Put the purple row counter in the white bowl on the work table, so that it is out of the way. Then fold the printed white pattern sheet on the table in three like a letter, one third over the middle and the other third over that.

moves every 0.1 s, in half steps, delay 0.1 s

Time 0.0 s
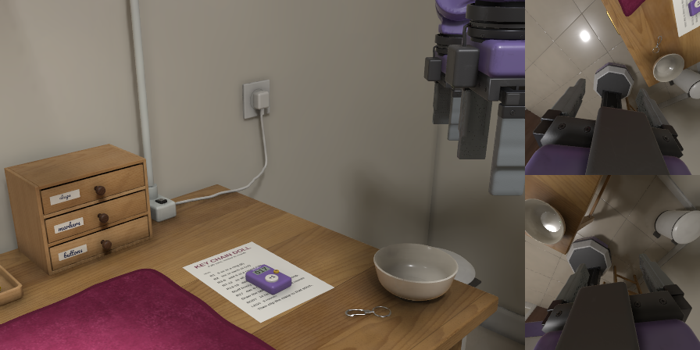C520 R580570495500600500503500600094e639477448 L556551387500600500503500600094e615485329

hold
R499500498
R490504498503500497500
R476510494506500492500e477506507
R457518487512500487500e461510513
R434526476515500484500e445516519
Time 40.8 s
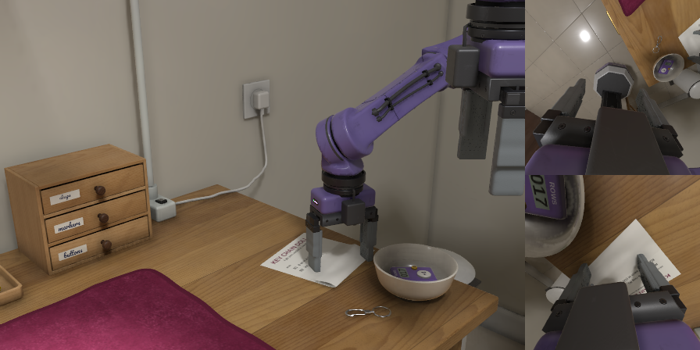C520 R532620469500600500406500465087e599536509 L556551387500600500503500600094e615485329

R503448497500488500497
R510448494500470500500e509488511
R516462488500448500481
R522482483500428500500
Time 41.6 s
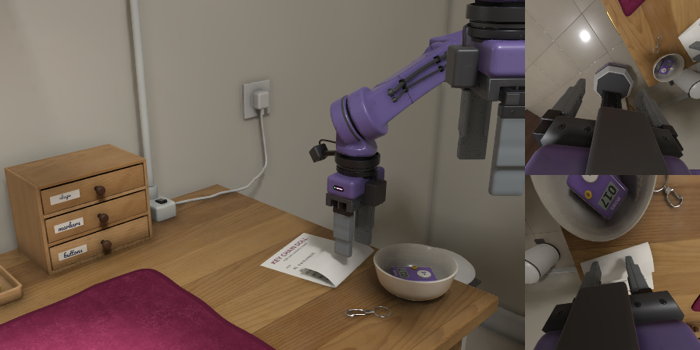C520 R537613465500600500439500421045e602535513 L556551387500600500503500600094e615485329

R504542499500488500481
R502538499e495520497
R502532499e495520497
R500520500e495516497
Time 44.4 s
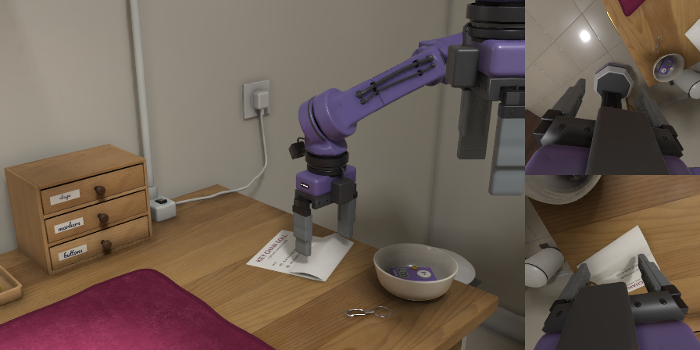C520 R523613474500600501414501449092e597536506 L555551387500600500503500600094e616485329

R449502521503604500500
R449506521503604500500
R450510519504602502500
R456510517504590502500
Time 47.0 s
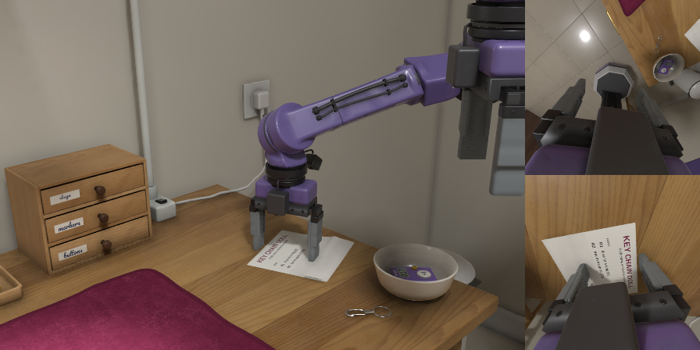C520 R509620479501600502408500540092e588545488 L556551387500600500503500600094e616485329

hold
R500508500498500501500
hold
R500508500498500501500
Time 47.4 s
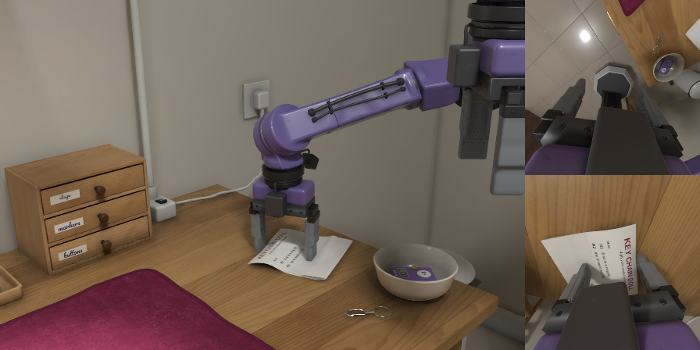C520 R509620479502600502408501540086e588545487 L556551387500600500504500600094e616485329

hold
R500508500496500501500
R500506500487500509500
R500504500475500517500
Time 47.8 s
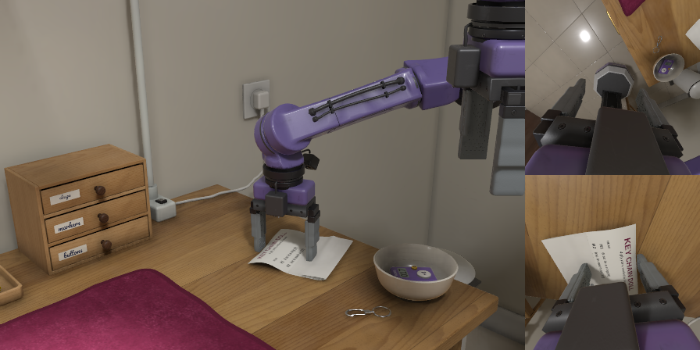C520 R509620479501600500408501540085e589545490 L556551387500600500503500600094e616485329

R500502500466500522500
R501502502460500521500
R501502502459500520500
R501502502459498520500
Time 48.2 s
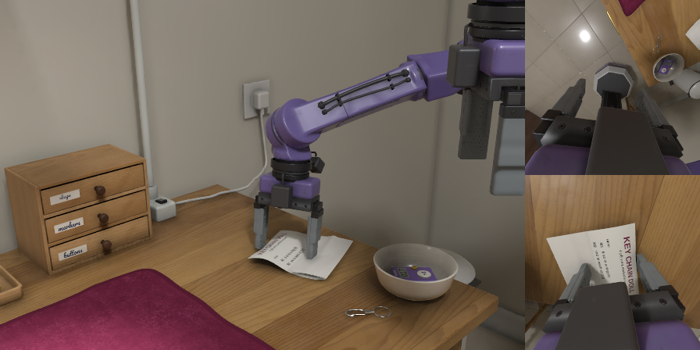C520 R509619479491598481408499540085e595543503 L556551387500600500503500600094e616485329

R501502502457498521500
R501502502460498521500
R500500503474500522500
R501496502493500525500
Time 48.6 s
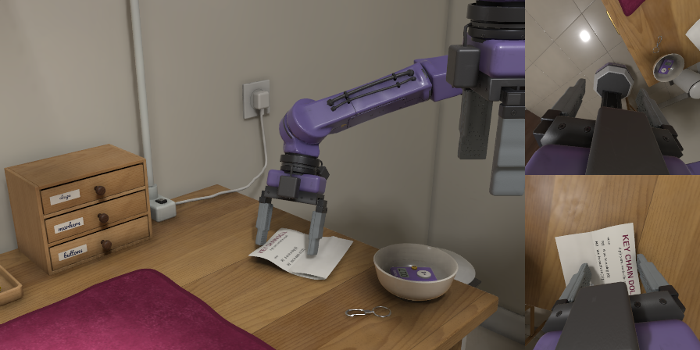C520 R509618479482590461408498539085e599546510 L556551387500600500503500600094e616485329

R503494500507500526500e537492542 Le500498500
R503494500514500528500
R503494500512500526500
R504494499514500525500
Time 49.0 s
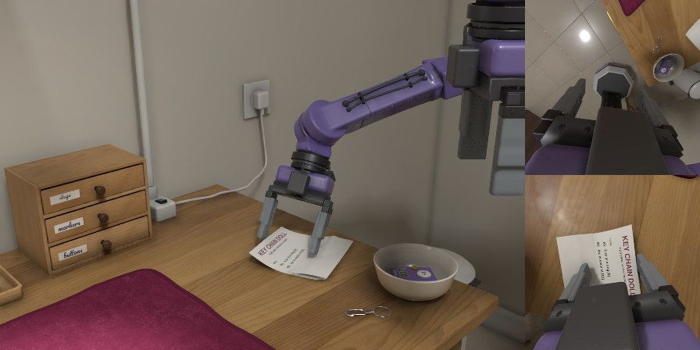C520 R509616479468586460410484540085e606545518 L556551387500600500503500600094e615485329

R506496498513498524500
R506496498514498525497
R509496498515500527500
R509496498515500527500
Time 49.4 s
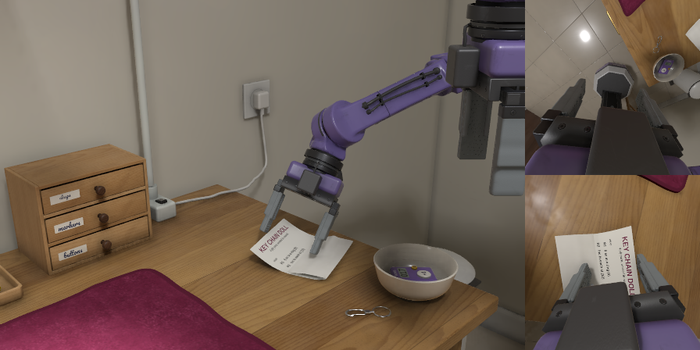C520 R510615479456583466413469537082e611542522 L556551387500600500503500600094e615485329

R506498498510500521500
hold
hold
hold
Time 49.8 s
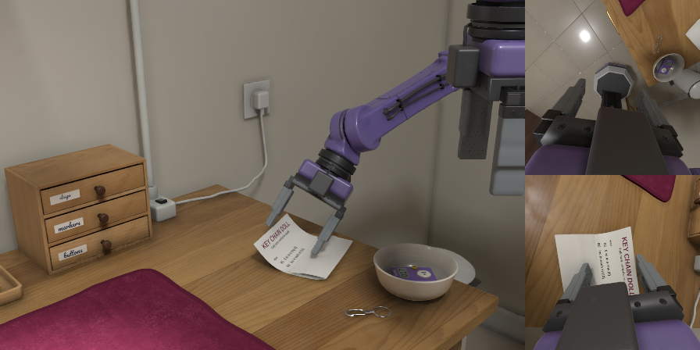C520 R511613478447579470417458536082e613540524 L556551387500600500504500600094e615485329

hold
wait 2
R504510499503500503492
R509512498505500506500
R512510495510500515500
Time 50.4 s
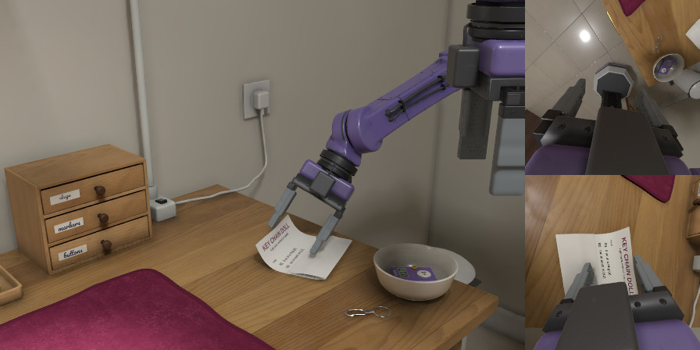C520 R511614478446579471417457536073e613540524 L556551387500600500504500600094e615485329

R516508494514498522497e516498512
R518508493518498530500
R519508491519498534494
R521512490520498535500
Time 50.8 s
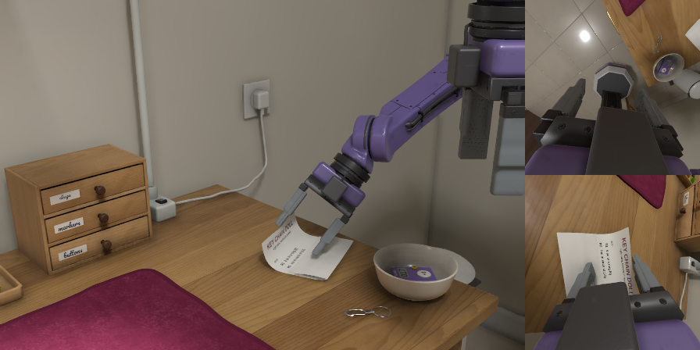C520 R514613477434572477425441530062e617539527 L556551387500600500503500600094e615485329

R519512491519498537494
R519516491518498532500
R516516494515498529493
R516520494513500524500
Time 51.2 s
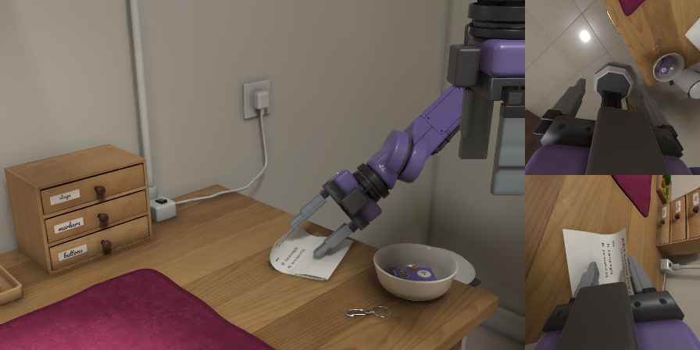C520 R517613475422561483437426523046e621544530 L556551387500600500503500600094e615485329

R512518495511500519493
R512522495508500512500
R507518496507500508494
R509520498504498505500
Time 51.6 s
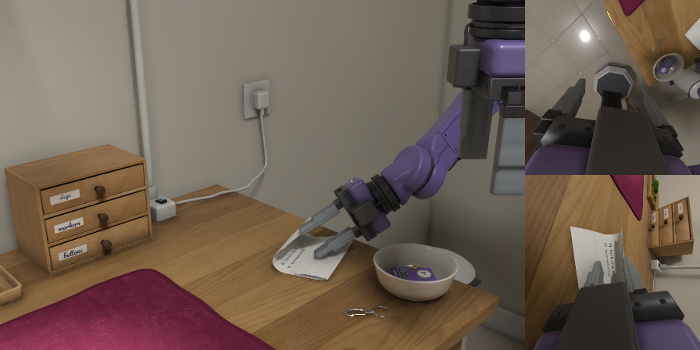C520 R519614475415551486447417518031e623550531 L556551387500600500503500600094e615485329

R504516499504498502493e506522500
R504516499e507518502
Re503512500
hold
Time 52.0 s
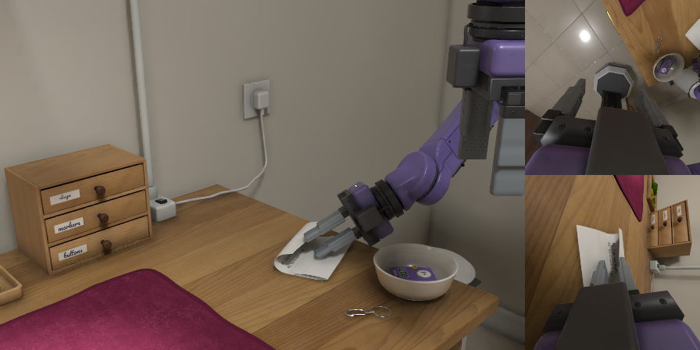C520 R519615474415550486448416516023e624553531 L556551387500600500503500600094e615485329

hold
hold
R501506502499502498503
R501502502499502498503
R501502502
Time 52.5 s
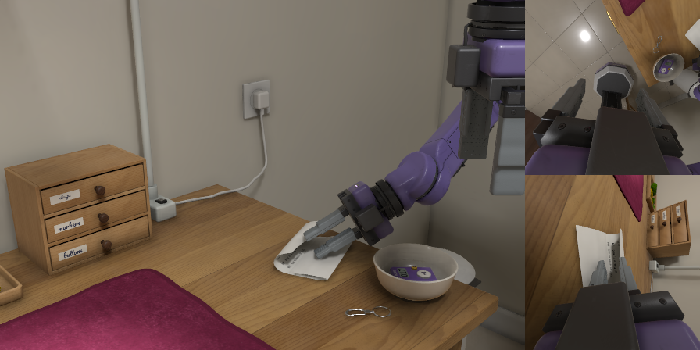C520 R519615474414550487449416516025e625553531 L556551387500600500503500600094e615485329

R500498500499500496500
R500494500494498490500
R500490500489496481496
R500488500481498469500
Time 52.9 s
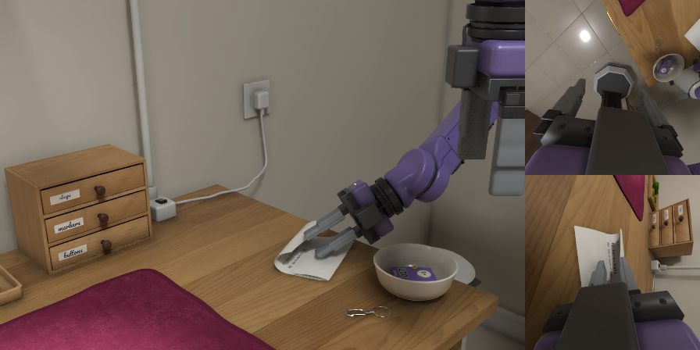C520 R520614474417554484444419518021e625551532 L556551387500600500503500600094e615485329

R500488500476500457496
R506488498472504450500
R510488494471504446500
R518488490470508444500
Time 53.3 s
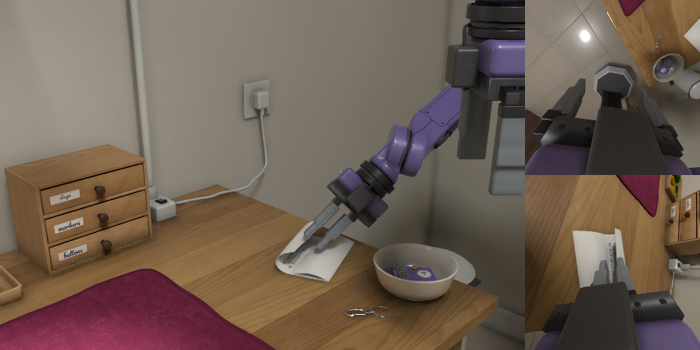C520 R520612474433571476426440529017e622542530 L556551387500600500503500600094e615485329

R524488485468510445500
R528486481470522447500
R530486477472536450507
R526486478477554456500e480476483
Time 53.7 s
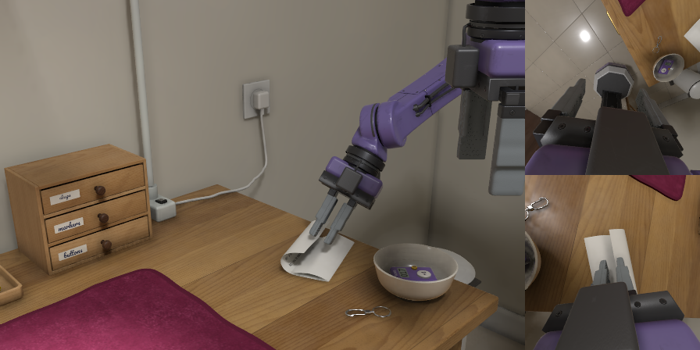C520 R524610472454583469416471547017e618536528 L556551387500600500503500600094e615485329

R521488479481566460509
R515490484484576466500
R509492486486580472500
R506496492490582477500e474462470
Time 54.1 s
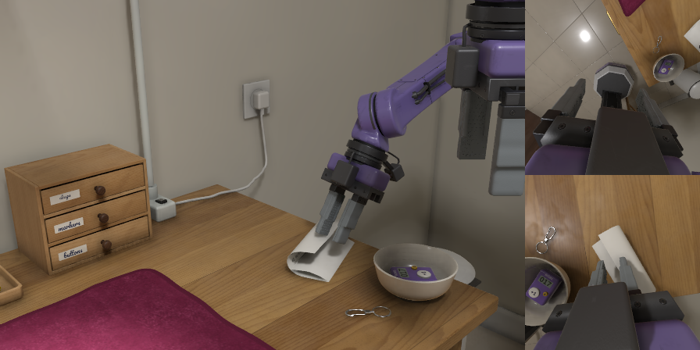C520 R527608469461589478439493579026e615531524 L556551387500600500503500600094e616485329

R503498495494578478500e470466465
R500504497499568480500
R499508498501554483500
R498508501502534487500
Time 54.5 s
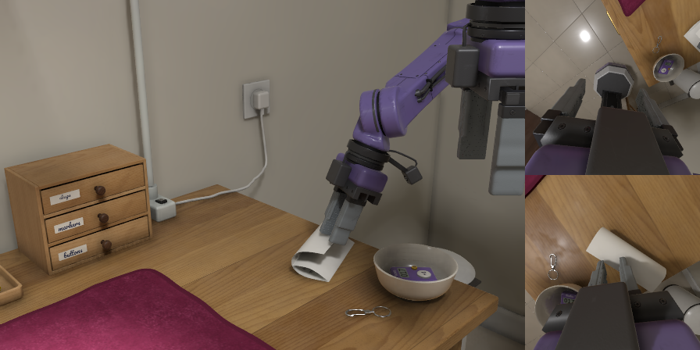C520 R527609468465593491476500597026e610525518 L556551387500600500503500600094e616485329

hold
hold
R500500500
hold
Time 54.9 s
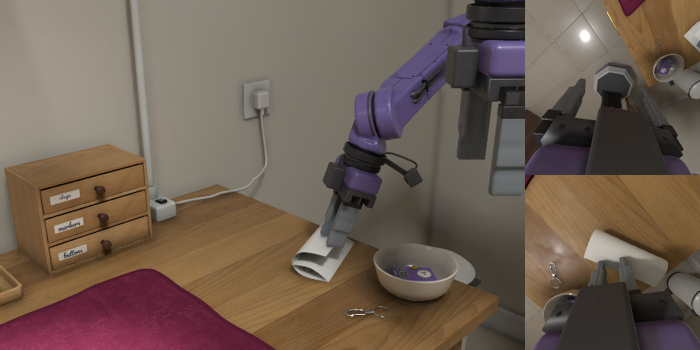C520 R527609468468594494483500598026e608524516 L556551387500600500504500600094e616485329

hold
R502514499503500482500
R503526497505500466500
R502538496507500457500
R500540494507498457500
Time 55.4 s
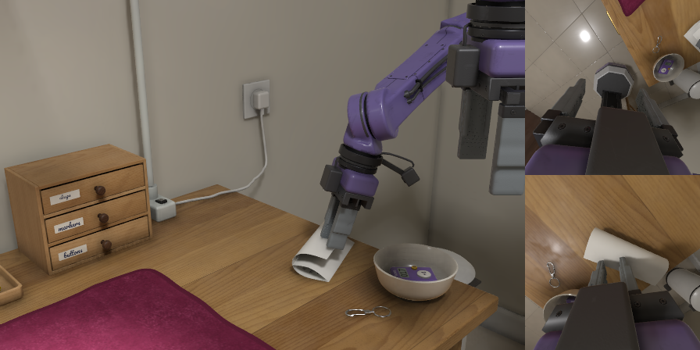C520 R527612468479598496483500599026e603526511 L556551387500600500503500600094e616485329

R502540496507498465500e454536450
R503534497505500475500
R503530500
R502522499500500494500
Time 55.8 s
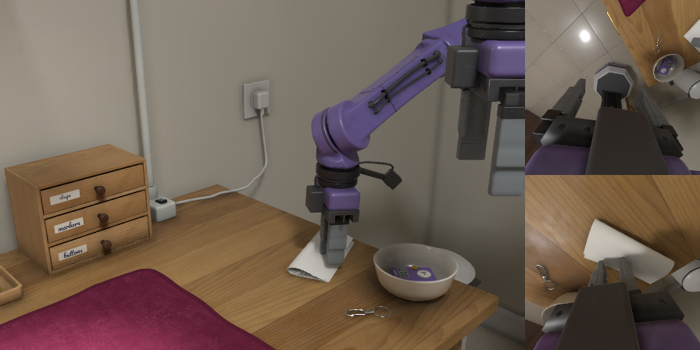C520 R528618468499600500482500598026e597531504 L555551387500600500503500600094e616485329

hold
hold
R500504500
hold
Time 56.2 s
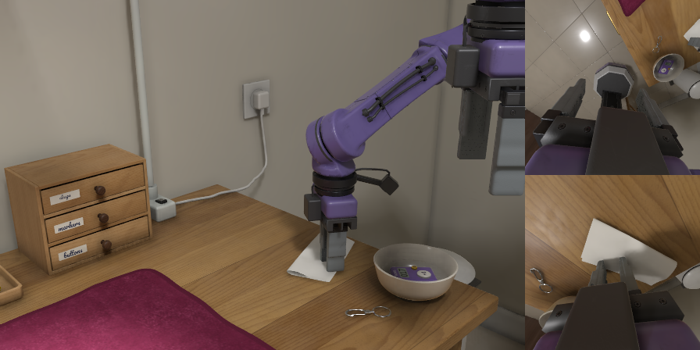C520 R528620467500600500482500598026e596532503 L556551387500600500504500600094e615485329

hold
R500500500518500503500
R500496500538500507500
R500492503553500509500
R498490507556500509505
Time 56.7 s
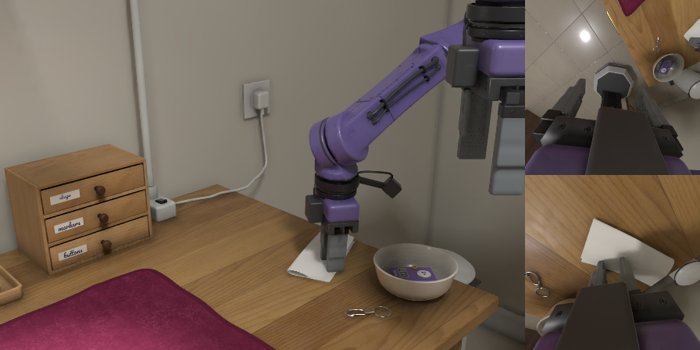C520 R528619467497599516482484597026e594528497 L556551387500600500503500600094e615485329

R497490518543500507500e486478451
R495490531525500505523e496490483
R493490541504500502500e507498518
R494500542489500496529e514508538
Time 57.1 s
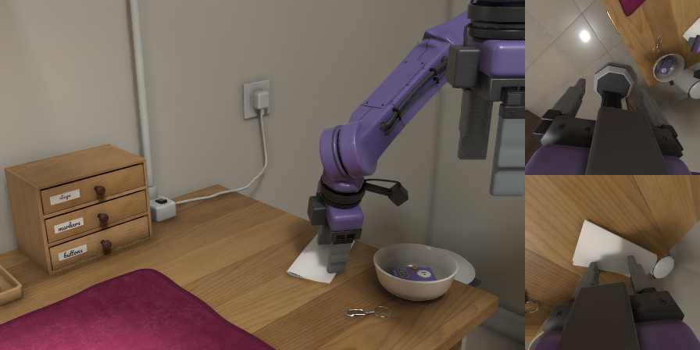C520 R527617471494594533483466593054e593525492 L556551387500600500503500600094e615485329

R494506532475500495500
R499520520464500492510
R498522513462500493500
R498522507462500493500
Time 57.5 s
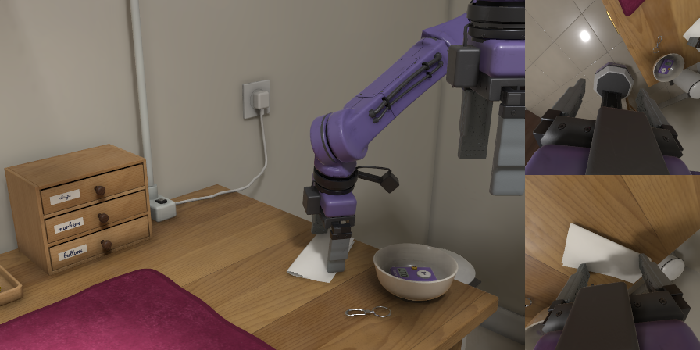C520 R526618475497599515482484597092e596528501 L556551387500600500503500600094e616485329

R500520506471500494500
R500514503478500496500
R500502503
R500488500494502500500
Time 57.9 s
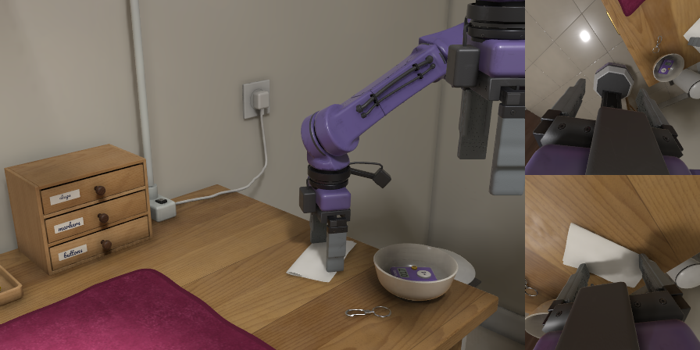C520 R526620476500600501482499598092e597532505 L556551387500600500504500600094e616485329

R498466501497504500500
R496448501500512500497e507482505
R486448505500530500500
R475460508500552500479
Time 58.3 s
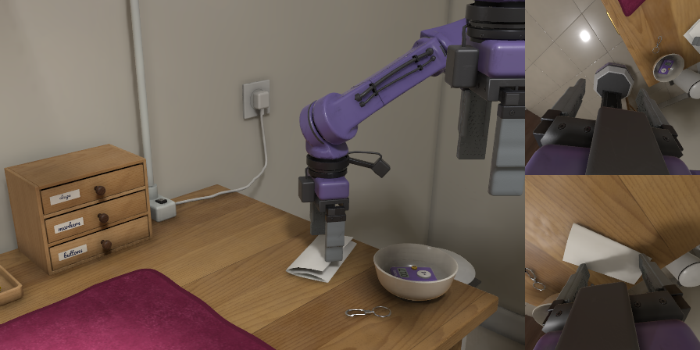C520 R525613476500600500489500599089e598529506 L556551387500600500504500600094e616485329

R467482510500572500500
R462498512500580500473
R468516509500568500500
R478530508500548500485
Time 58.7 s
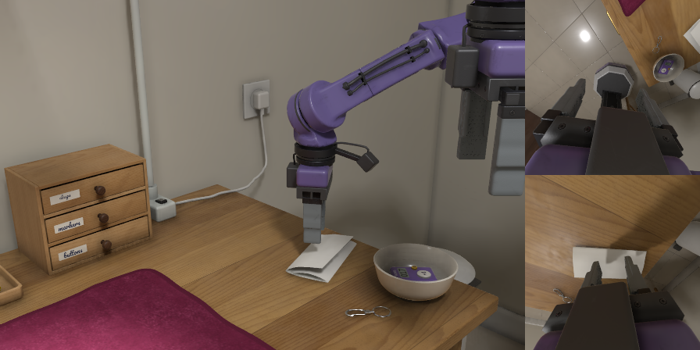C520 R520612478500600500531500595044e595528500 L556551387500600500503500600094e616485329

R488538505500526500500
R494540502500512500497e492526494
R498536501
R500532500
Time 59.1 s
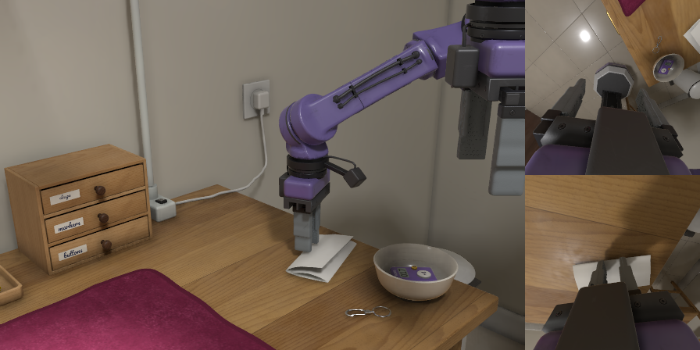C520 R518618478500600500542500591026e594533498 L556551387500600500503500600094e616485329

R500520500
R500508500
R500490500
R500476500
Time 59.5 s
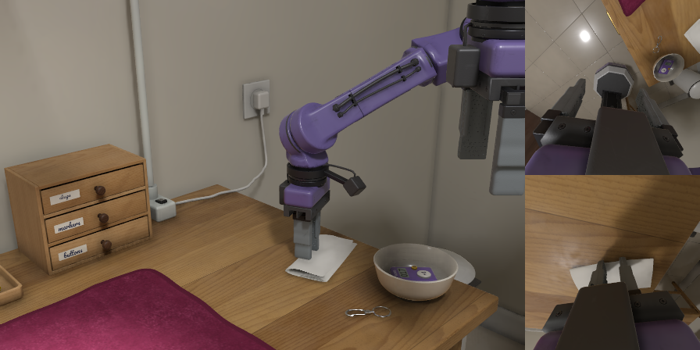C520 R518620478500600500542500591026e593534498 L556551387500600500503500600094e615485329

R499468498
R500470497500500500521
R500486497
R499502496500498500533
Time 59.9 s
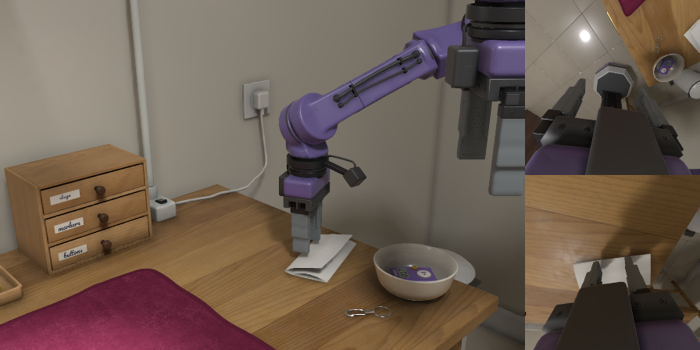C520 R518615478500600500542500591047e594531498 L556551387500600500503500600094e615485329

R497520497
R499528498500500500510
R500526500
R500522500
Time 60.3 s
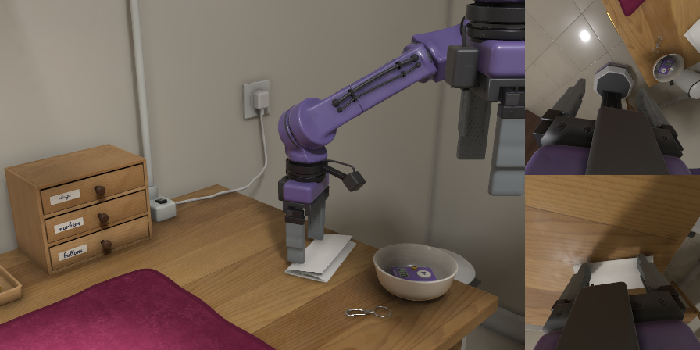C520 R518619478500600500541500591086e593533498 L556551387500600500503500600094e615485329

R500514500
hold
R500498500
R500488500
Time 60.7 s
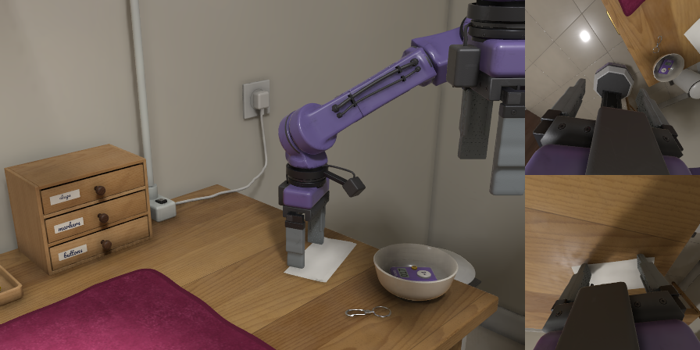C520 R518620478500600500542500591086e593533497 L556551387500600500503500600094e615485329

R502472499e506490510
R502456499
R504452499
R506456498
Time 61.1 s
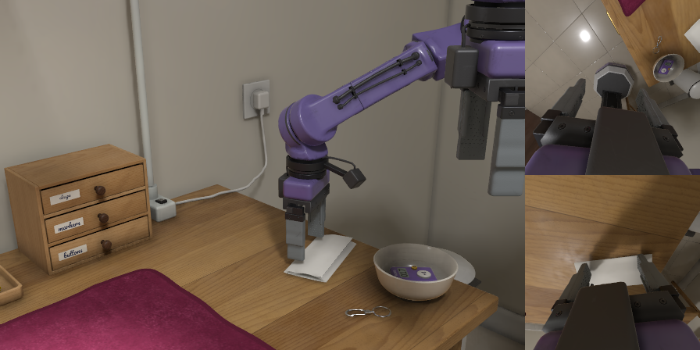C520 R518614478500600500541500591086e594531499 L556551387500600500503500600094e615485329

R504472499
hold
hold
R500498500
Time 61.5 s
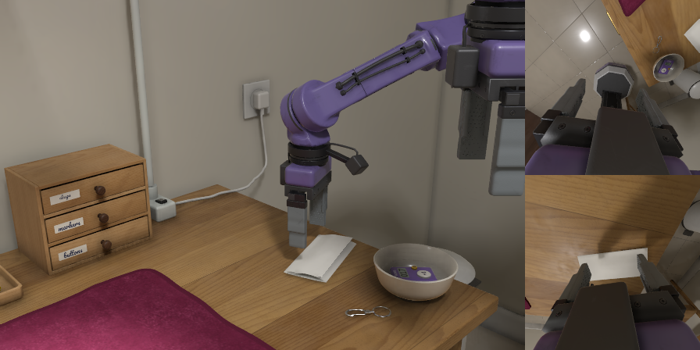C520 R518611478500600500542500591086e595529499 L556551387500600500503500600094e615485329

hold
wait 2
R502474499
R504448499500500500503
R523420499
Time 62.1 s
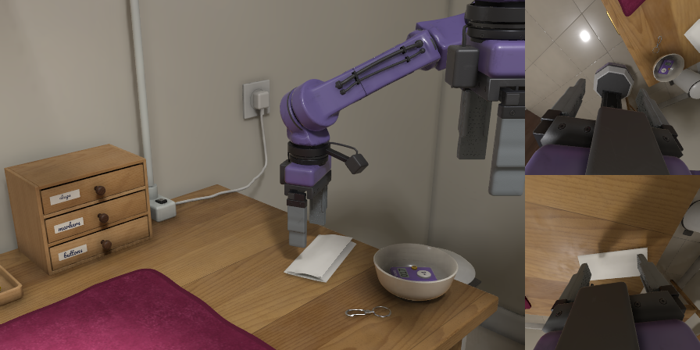C520 R518610477500600500542500591086e595528499 L556551387500600500503500600094e615485329

R543406497500500500503
R567402495e558434548
R580406494e564440553
R575420495
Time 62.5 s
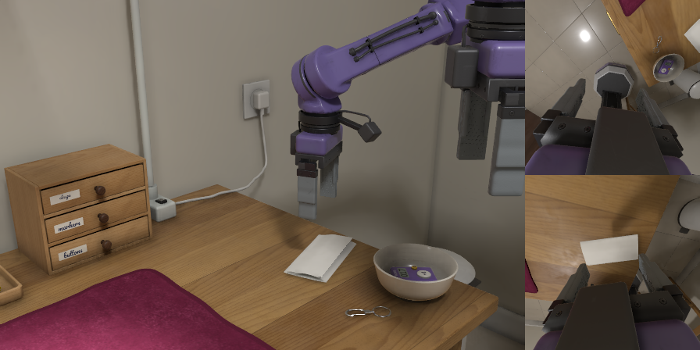C520 R524595477500600500542500591092e601518504 L556551387500600500504500600094e615485329

R563438496
R540462497
hold
hold
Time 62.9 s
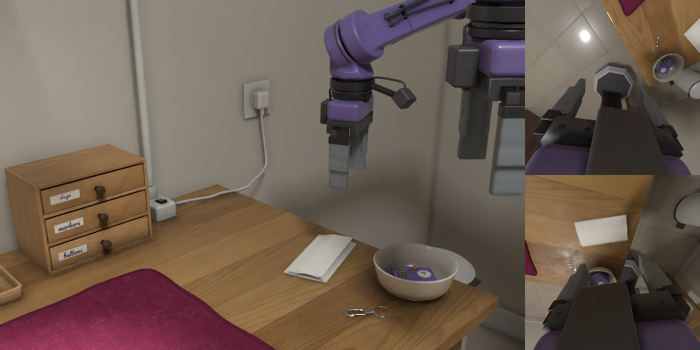C520 R536583476499600500542500591092e610511511 L556551387500600500503500600094e615485329

hold
hold
hold
hold
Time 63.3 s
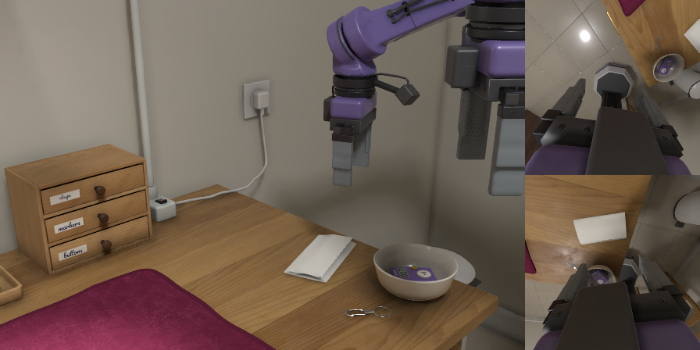C520 R536583476500600500542500591092e610511511 L556551387500600500503500600094e615485329

hold
hold
hold
hold
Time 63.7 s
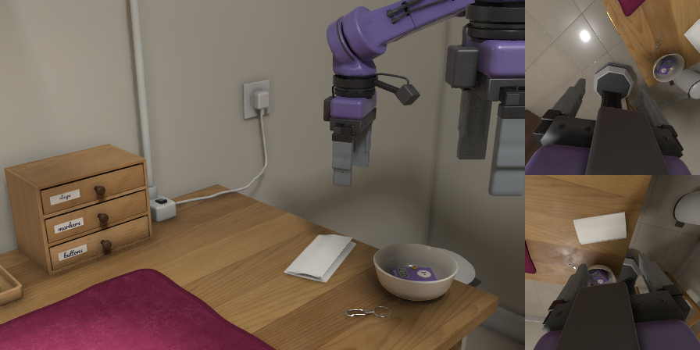C520 R536583476500600500542500591092e610511511 L556551387500600500503500600094e615485329

hold
hold
hold
hold
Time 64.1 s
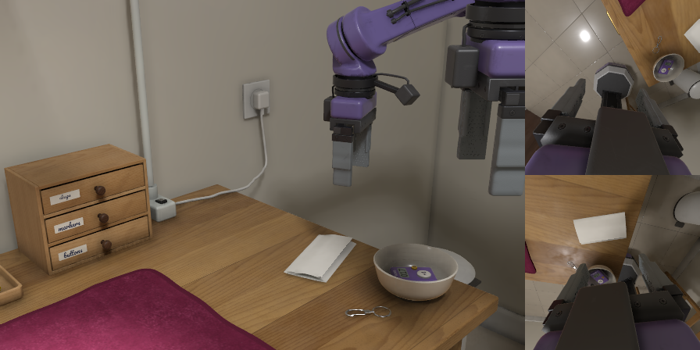C520 R536583476500600500542500591092e610511511 L556551387500600500503500600094e615485329

done
